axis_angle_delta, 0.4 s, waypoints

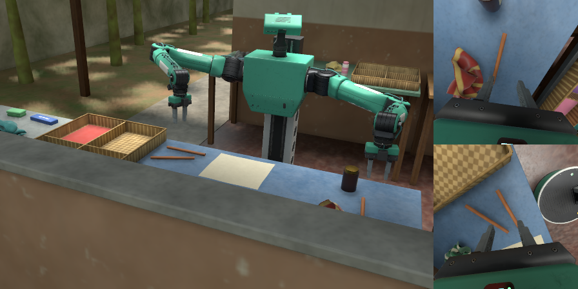R 479 -354 169, 6 1 -100, -94 33 -5, 49. L 654 569 169, 5 3 -100, -17 99 2, 49. Base. Camera 2157 549 903, -84 -35 -41, -40 92 2

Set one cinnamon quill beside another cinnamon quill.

right position: -0.1 2.7 -4.0; rotation: -0.04 0.16 0.99 17.3; gripper: 4.3
left position: 0.6 -2.2 -4.1; rotation: -0.23 0.42 -0.88 6.5; gripper: 4.3
base: 0.0 0.0 0.0
